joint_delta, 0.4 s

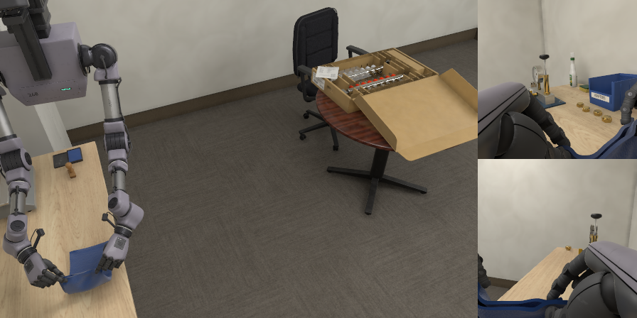R joints 25 -6 57 58 -35 -34, 648 -47 124, 24 65 -72, 93 7 37, 0, tips 15 41 122, 21 58 124, 5 45 63, -12 43 55, -28 40 51. L joints 23 -4 62 56 -36 -30, 645 77 126, 26 -62 -74, -93 5 -37, 0, tips 15 -38 125, 21 -52 126, 5 -45 62, -12 -43 56, -28 -40 50. Torso joints 718. Base. Camera 1578 393 1322, -74 17 -65, 25 97 -4

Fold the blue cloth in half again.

R487498522487504505500t500505498i499494498m500500500r500500500l500500500 L489500516500502494501t502485495i499514494m500501501r500500500l500500500
